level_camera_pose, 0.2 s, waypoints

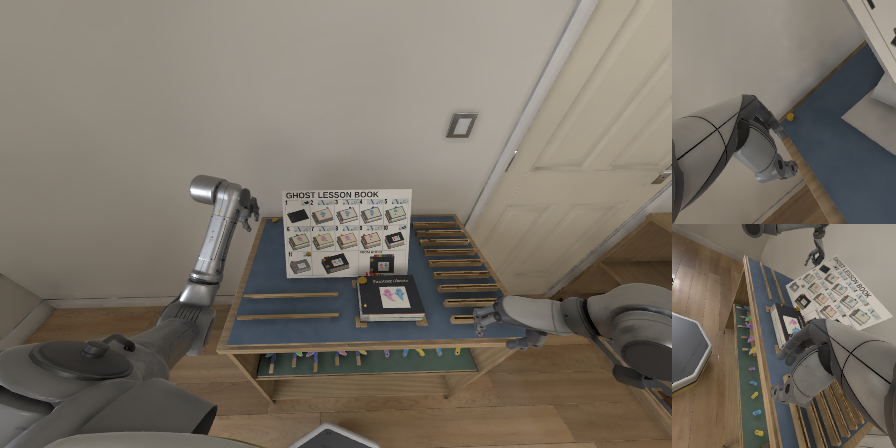R 362 526 207, 0 100 0, -82 0 57, 41, tips 14 22 134, 26 79 135, 7 79 135, -11 44 71. L -302 537 610, 1 100 -1, -16 -1 -99, 25, tips 14 -22 134, 16 -79 136, 7 -47 80, -11 -44 71. Base. Head 18 41. Camera 1464, 0 66 75, 100 0 0
R590631302500600500418500557041t500500500i500500500m500500500r500500500 L424634402501600499484499401025t500500500i500500500m500500500r500500500 B500500500 E500500

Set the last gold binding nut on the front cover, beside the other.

R590631302500600500418500557040 L425639415501600500485500401025
